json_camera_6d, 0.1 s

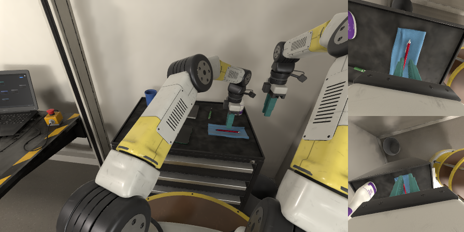R 422 -18 768, 0 84 55, -15 54 -83, 18. L 286 45 879, 0 83 55, -17 55 -82, 16. Camera 572, 0 -84 -55
{"right": {"position": [0.422, -0.018, 0.768], "rotation": [0.989, 0.080, -0.127, -0.150, 0.543, -0.826], "gripper": 0.018}, "left": {"position": [0.286, 0.045, 0.879], "rotation": [0.985, 0.095, -0.142, -0.171, 0.545, -0.821], "gripper": 0.016}}

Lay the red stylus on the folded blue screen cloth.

{"right": {"position": [0.422, -0.018, 0.768], "rotation": [0.989, 0.080, -0.127, -0.150, 0.544, -0.826], "gripper": 0.018}, "left": {"position": [0.286, 0.016, 0.851], "rotation": [0.985, 0.095, -0.142, -0.171, 0.544, -0.822], "gripper": 0.016}}
